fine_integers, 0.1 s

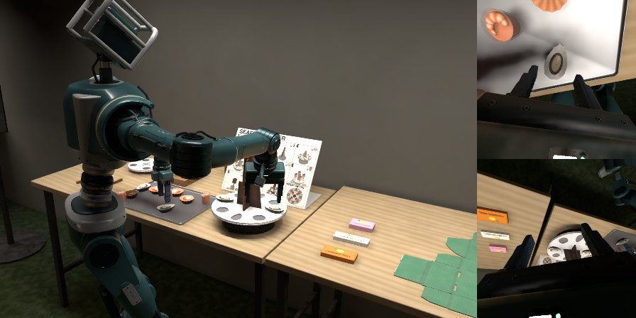R 401 -330 1012, 13 29 -95, -91 42 0, 82. L 251 232 823, 0 0 -100, 10 -99 0, 63. Base. Camera -181 -1388 1543, 40 86 -32, 90 -43 0
40125,-32991,101176,-15456,24053,2511,8218,25120,23224,82259,31354,1600,77,6304,0,0,0

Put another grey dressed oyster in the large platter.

40131,-32966,101184,-15488,24049,2524,8218,24876,23489,80959,31358,1553,75,6304,4,2,-1
